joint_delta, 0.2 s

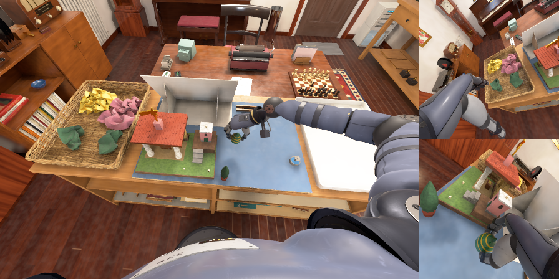R joints 58 55 -84 92 95 -39 -42, 513 -214 101, 1 0 -100, 41 91 0, 39, tips 15 18 124, 23 72 126, 6 71 125, -10 41 57, -21 41 51. L joints 7 72 39 117 80 -103 16, 398 463 464, 0 0 -100, -100 0 0, 96, tips 15 12 123, 21 -106 124, 4 -106 125, -13 -107 122, -28 -104 102. Torso joints 834. Base. Head -11 56. Camera 120 -14 713, 55 -11 -83, -20 -98 0

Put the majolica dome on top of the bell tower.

R526515511532495469533485t501511498i499493499m500494498r499501499l500500500 L500500501500500500500500 B500500500
